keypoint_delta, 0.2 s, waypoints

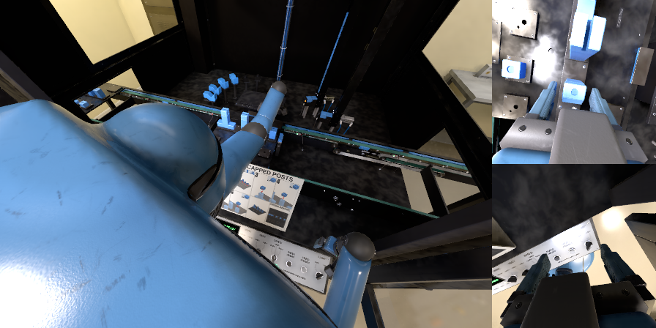R 334 741 112, 5 100 7, 81 0 -58, 94. L 77 608 755, -32 94 12, 34 -1 94, 62. Base. Head 51 53. Camera 854, 0 80 60, 100 0 0

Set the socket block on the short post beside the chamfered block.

R500500500501500501500500500 L500500501501501503499500494 B500500500 E498500
